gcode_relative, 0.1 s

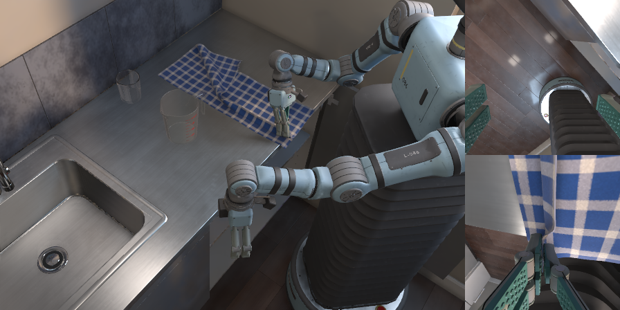R 336 -203 944, -7 46 -89, -69 -66 -29, 2. L 552 212 1054, 0 0 -100, 0 -100 0, 120. Camera 675 782 2090, -11 -61 -78, -99 13 4

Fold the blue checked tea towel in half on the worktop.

T1 G91 G1 X0.0 Y0.4 Z-0.3 A-0.2 B0.0 C0.3 S16.6
